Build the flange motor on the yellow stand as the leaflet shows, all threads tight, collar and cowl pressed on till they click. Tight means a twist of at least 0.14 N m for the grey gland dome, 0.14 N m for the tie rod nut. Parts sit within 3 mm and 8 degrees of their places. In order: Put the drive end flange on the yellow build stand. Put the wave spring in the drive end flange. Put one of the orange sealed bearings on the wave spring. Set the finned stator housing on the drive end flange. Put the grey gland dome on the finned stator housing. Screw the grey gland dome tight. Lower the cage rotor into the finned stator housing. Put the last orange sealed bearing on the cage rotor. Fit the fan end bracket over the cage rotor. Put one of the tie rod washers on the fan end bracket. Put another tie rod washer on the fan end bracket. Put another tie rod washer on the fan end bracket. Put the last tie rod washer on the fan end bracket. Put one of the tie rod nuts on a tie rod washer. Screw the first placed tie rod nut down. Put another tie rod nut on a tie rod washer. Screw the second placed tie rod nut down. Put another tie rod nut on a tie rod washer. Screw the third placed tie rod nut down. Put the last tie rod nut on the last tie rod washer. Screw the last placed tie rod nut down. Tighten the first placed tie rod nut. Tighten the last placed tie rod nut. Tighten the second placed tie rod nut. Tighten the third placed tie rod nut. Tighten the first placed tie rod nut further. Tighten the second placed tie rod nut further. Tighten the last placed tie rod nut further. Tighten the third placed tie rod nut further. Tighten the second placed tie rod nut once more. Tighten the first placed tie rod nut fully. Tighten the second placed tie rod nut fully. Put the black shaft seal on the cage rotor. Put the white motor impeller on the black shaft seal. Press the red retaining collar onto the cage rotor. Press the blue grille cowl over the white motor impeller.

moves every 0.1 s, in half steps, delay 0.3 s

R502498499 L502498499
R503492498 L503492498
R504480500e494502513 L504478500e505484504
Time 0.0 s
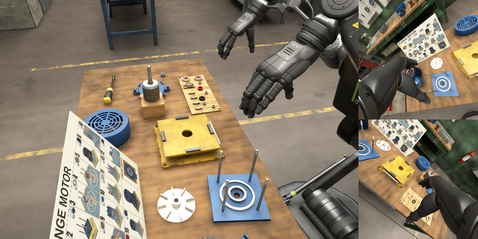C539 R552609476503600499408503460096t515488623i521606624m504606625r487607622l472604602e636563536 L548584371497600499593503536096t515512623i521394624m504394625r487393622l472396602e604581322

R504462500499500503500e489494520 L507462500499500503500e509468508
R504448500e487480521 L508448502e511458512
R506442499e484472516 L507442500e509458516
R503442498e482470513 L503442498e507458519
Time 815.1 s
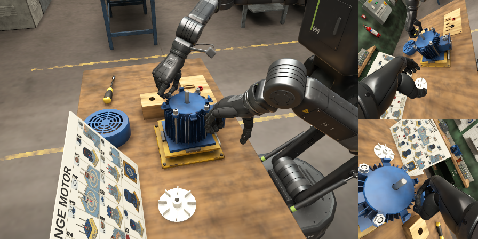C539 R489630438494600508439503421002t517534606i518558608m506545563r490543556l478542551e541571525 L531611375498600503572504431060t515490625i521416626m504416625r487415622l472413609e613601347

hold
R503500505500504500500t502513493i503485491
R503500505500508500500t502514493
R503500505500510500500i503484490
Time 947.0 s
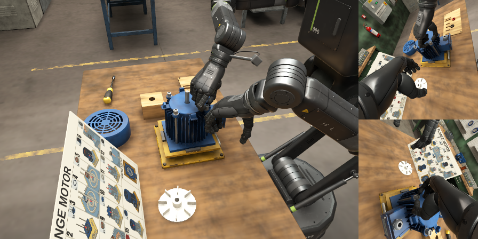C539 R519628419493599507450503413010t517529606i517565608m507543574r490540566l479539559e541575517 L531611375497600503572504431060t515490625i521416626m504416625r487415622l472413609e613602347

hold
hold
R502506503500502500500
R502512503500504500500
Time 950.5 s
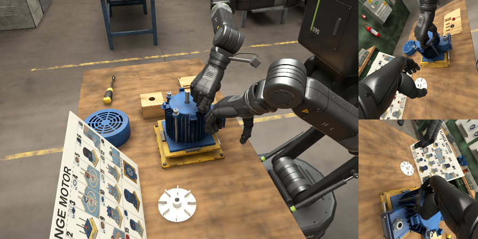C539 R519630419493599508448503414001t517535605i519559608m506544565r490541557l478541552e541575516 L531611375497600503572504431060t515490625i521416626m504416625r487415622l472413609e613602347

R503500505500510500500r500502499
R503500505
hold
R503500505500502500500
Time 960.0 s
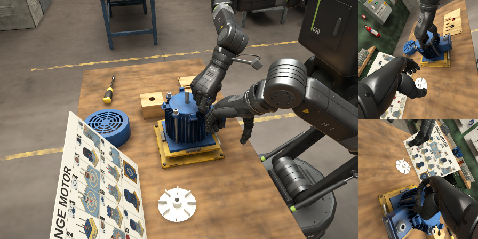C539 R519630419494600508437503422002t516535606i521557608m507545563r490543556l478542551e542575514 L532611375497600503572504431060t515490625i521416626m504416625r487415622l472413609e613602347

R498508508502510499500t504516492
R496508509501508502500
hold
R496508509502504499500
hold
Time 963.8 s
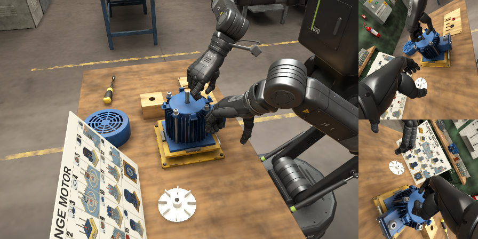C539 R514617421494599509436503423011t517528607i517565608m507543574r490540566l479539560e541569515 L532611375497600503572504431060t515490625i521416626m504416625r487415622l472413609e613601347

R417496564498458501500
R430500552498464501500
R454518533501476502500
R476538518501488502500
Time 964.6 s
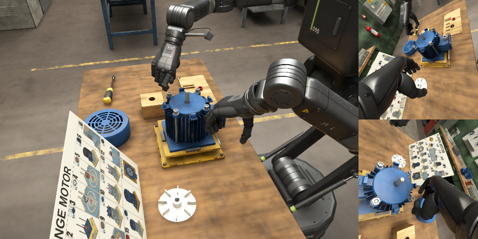C539 R489622437492599506471503404011t517528607i517565608m507543574r490540566l479539560e541575526 L531611375497600503572504431060t515490625i521416626m504416625r487415622l472413609e613601347

hold
hold
hold
hold
R504510502
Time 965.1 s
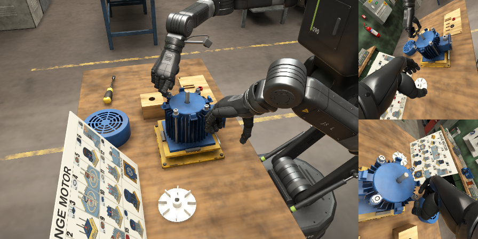C539 R489627438491599506470503405011t517528607i517565608m507543574r490540566l479539560e541577526 L531611375497600503572504431060t515490625i521416626m504416625r487415622l472413609e613601347

R506522503
R507518505
R505504504500502500500
hold
hold
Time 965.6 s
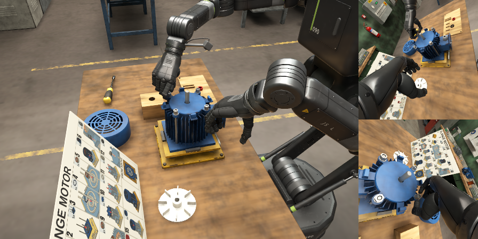C539 R489630438491599506470503405011t517528607i517565608m507543574r490540566l479539560e542579526 L531611375498600503572504431060t515490625i521416626m504416625r487415622l472413609e613601347

hold
R501498502
hold
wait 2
R503498501
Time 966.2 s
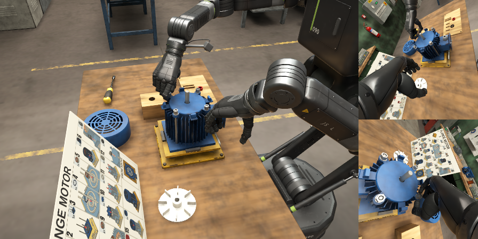C539 R490630438491599506470503405011t517528607i517565608m507543574r490540566l479539560e542579527 L531611375498600503572504431060t515490625i521416626m504416625r487415622l472413609e613601347

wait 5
R502496503t500505500i500495500
R502496503500502500500
Ri500495500
R502498503i500501500
R502498503500502500500t500501500i500501500
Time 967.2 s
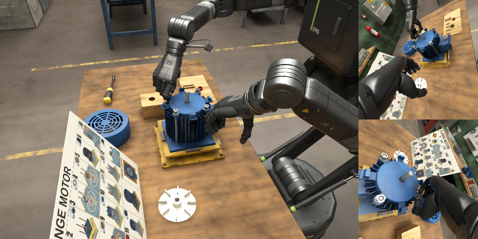C539 R490630438491599506470504405008t517531607i518563608m507543574r490540566l479539560e542579527 L531611375498600503572504431060t515490625i521416626m504416625r487415622l472413609e613601347

Rt500497499i500498499
R500498504498502501500t501499498i501495498m500500498r500500499l500501498
Rt501501498i501494497m500500497r500500497l501500497
Rm500500497l501500497
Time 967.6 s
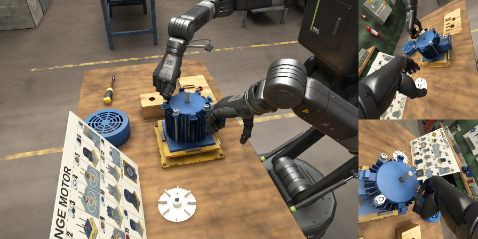C539 R490630438492599507468504405004t517534607i518563608m507543575r490540566l479539560e542579527 L531611375498600503572504431060t515490625i521416626m504416625r487415622l472413609e613601347

Rt500503500i501494498m500500497r500500497l501500497
R503498505t500502500m500500497r500500497
R503498505500504500500t500504499i501492497m500500497r500500497l500500498
R504500507500508500500t500504498m500500497r500500497l500500498
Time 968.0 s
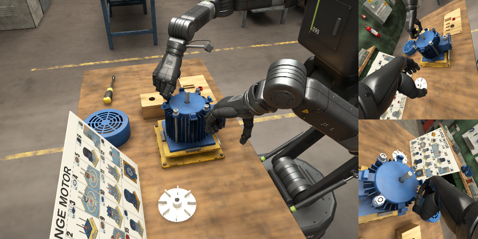C539 R490630438491599506468503405003t518534605i518560607m507543571r490540563l479539557e542579527 L531611375498600503572504431060t515490625i521416626m504416625r487415622l472413609e613601347

R504500507500510500500t501505498i502491496m500500497r500500497l500500498
R504500507500508500500m500500497l500501498
R502500508500506500500m500500497r500501498l500501498
Rt500504498m500500497
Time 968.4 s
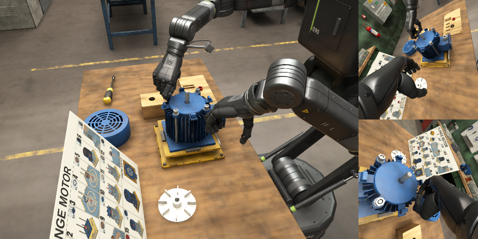C539 R490630438491599506464503407001t518536605i518560608m507543567r490540559l479539554e542579527 L531611375497600503572504431060t515490625i521416626m504416625r487415622l472413609e613601347

Rm500501498l500501499
Rr499501499l500501499
Rt501505498i501489495m500501499
R504502507502504499500t501506497i502488494r499501499l500501499
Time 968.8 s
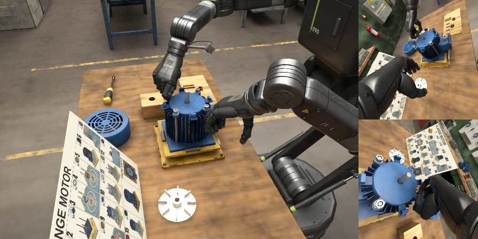C539 R490630438491599506461502408001t518536605i519560608m507544564r491540557l479540552e542579527 L531611375497600503572504431060t515490625i521416626m504416625r487415622l472413609e613601347

R504502507502506499500t501507497r500502499
R502502508502508499500
R504502507500506500500
R504502507500504500500
hold
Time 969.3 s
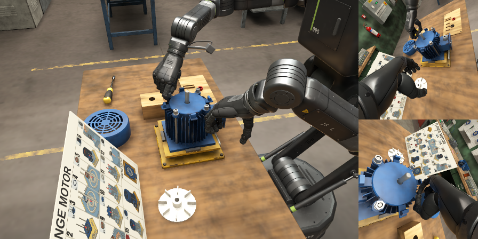C539 R489630438492599507459503409001t518536605i520560608m507545563r490542556l478542551e542578527 L531611375498600503572504431060t515490625i521416626m504416625r487415622l472413609e613601347

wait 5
R504502507502504499500t502507496i501486492
R504502507502506499500t502508496
R506504506500508500500t501509495i499486492
R505502504500508500500t501510495i494488493
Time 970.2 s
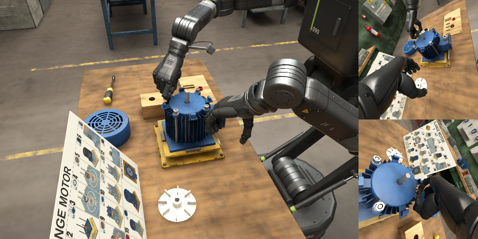C539 R489630438492599507457503410001t518537605i520560608m507545563r490543556l478542551e542578527 L531611375498600503572504431060t515490625i521416626m504416625r487415622l472413609e613601347

R499500505i494492496
Ri495491496
Rt503510495i499489494
Rt501508496i502490495
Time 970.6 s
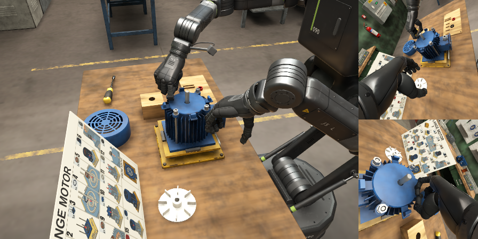C539 R491630438492599507453503412000t517539604i526554606m507545563r490543556l478542551e542578527 L532611375497600503572504431060t515490625i521416626m504416625r487415622l472413609e613601347

Ri502491495
R491496512t501504499i501496498m500500502r500499502l500499501
R494494510t500495502i499506500m500499507r500499504l501498505
R494490510t499489503i498513501r500497507l500499505
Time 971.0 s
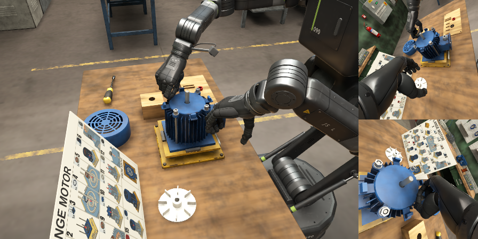C539 R491631437493599507453503412000t518541603i519551606m507545563r490543556l478542551e542578527 L532611375497600503572504431060t515490625i521416626m504416625r487415622l472413609e613601347

R494488510i497515502m499498508r500498508l501498507
R494486510t500491503i498514503m499500505r500499505
R496490509t500496500i498509502m500500504r500500502
R501492502i500501500r500500501l500500501
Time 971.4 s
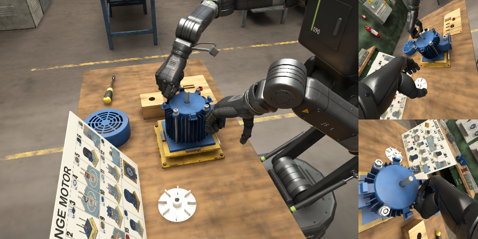C539 R491630437492599508452503412001t518535606i519558606m507543569r490541561l478540555e541578527 L531611375497600503572504431060t515490625i521416626m504416625r487415622l472413609e613601347

Ri500497500r500500501
hold
hold
hold
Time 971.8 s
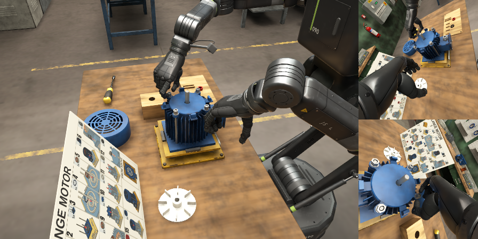C539 R490628438492599508452503412012t517529606i517568608m507543574r490540565l479539559e541577528 L531611375498600503572504431060t515490625i521416626m504416625r487415622l472413609e613601347

hold
R501498502500492500500
R498498501499484498500
R497498499499476498500
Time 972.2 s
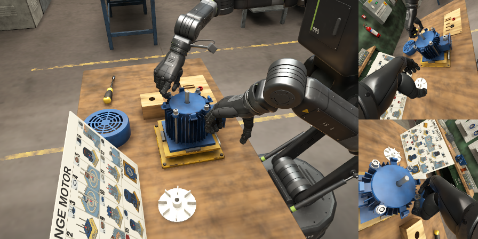C539 R490628438492599508452503412011t517528606i517565608m507543574r490540566l479539560e541577527 L531611375497600503572504431060t515490625i521416626m504416625r487415622l472413609e613601347

R497498502500474500500e500502493
R497498502500476500500
R497494502498482501500
R499498503497490499500
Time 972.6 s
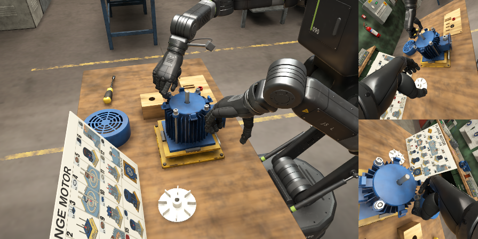C539 R490628437492599507465504406011t517528606i517565608m507543574r490540566l479539560e542578527 L531611375498600503572504431060t515490625i521416626m504416625r487415622l472413609e613601347

hold
R502498503500500500500
hold
hold
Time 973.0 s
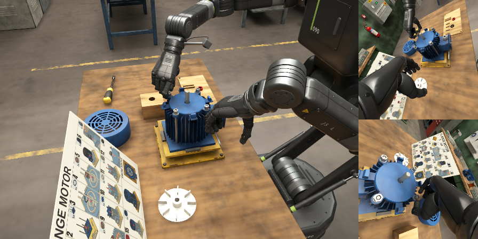C539 R489628437492600505473503404011t517528606i517565608m507543574r490540566l479539560e542579526 L531611375498600503572504431060t515490625i521416626m504416625r487415622l472413609e613601347

R503506501500502500500
R503512501500504500500
R504510502500504500500
R502502503500504500500
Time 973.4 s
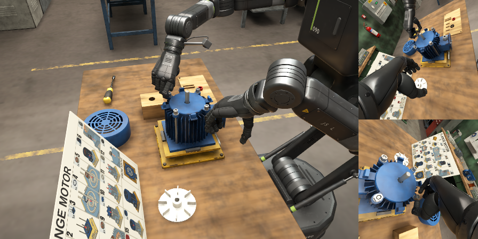C539 R489628437492600505473503404011t517528606i517565608m507543574r490540566l479539560e542579526 L531611375497600503572504431060t515490625i521416626m504416625r487415622l472413609e613601347

R502498503500504500500
hold
hold
hold
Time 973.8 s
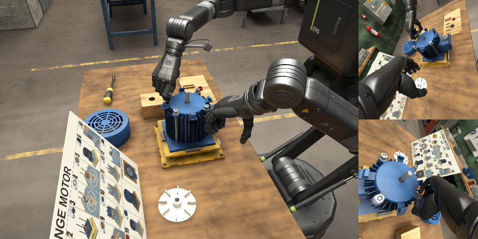C539 R489630437492600506470503405011t517528606i517565608m507543574r490540566l479539560e542579526 L531611375498600503572504431060t515490625i521416626m504416625r487415622l472413609e613601347

hold
Rt500504500i501495500
hold
R501496502500502500500t500504500i501495500
hold
R504496502500502500500t500502500
R504498502t500502500
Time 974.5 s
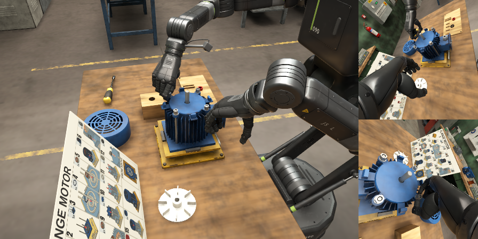C539 R489630437492600506470503405006t517532606i518561608m507543574r490540566l479539560e542579526 L531611375498600503572504431060t515490625i521416626m504416625r487415622l472413609e613601347

Rt500498500i500497499
Rt500500498i500495497m500500498r500500498l500501498
Rt501501498i501495497m500500497r500500497l501500497
Rt500503499i501494498m500500497r500500497l501501497
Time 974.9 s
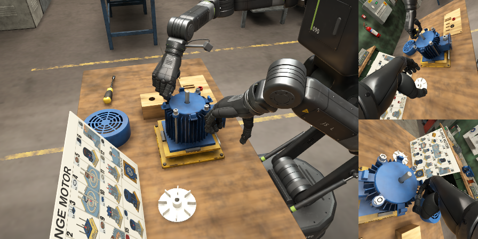C539 R489630437492600506469503405003t517533606i518560608m507543574r490540566l479539559e542579526 L531611375498600503572504431060t515490625i521416626m504416625r487415622l472413609e613601347

Rt500504499i501494497m500500497r500500497l501501497
R505498504500504500500t500505498i501492496m500500497r500500497
R503498505500508500500m500500497r500500497l500500498
R503498505500510500500t501506498i502491496m500500497r500500497l500500498
R503498505500510500500m500500497l500500498
Rm500500497r500501497l500501498
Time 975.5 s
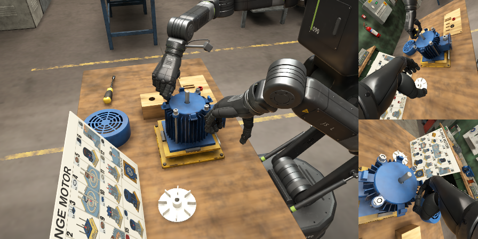C539 R489630437492600506467503406002t517534605i518559608m507543569r490540561l479540555e542579526 L531611375498600503572504431060t515490625i521416626m504416625r487415622l472413609e613601347

Rm500500497l500501498
Rm500501498
hold
R503500505500502500500t501507496i501489494m500501499r499501499l500501499
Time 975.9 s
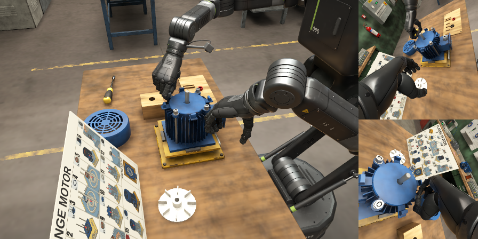C539 R489630437493600506462503407001t517535606i519559608m507543566r490540558l479540553e542579526 L531611375498600503572504431060t515490625i521416626m504416625r487415622l472413609e613601347

R503500505500504500500t501509495i501488493m500501499
R504500507500506500500i502488493r500502499
R502498508500508500500
R501498506500508500500t502509496
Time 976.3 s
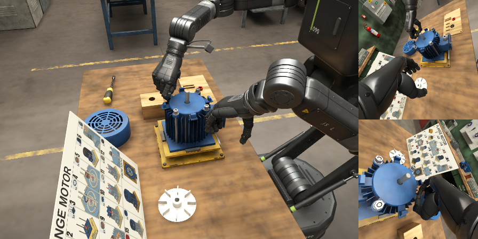C539 R490630437493600506461503408002t517535606i518558608m507545563r490542556l478542551e542579526 L531611375498600503572504431060t515490625i521416626m504416625r487415622l472413609e613601347

hold
hold
R501500506501504502500t503510495i503487492r499500500
R502500508501506502500t503511495i503486492
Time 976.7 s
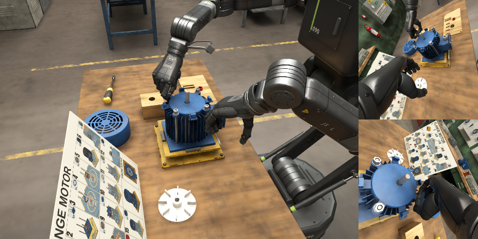C539 R490630437493600506458503410002t517535606i518559608m507545563r490543556l478542551e542578527 L531611375498600503572504431060t515490625i521416626m504416625r487415622l472413609e613601347

R502500508502508499500t503511494
R503500505502508499500
hold
hold
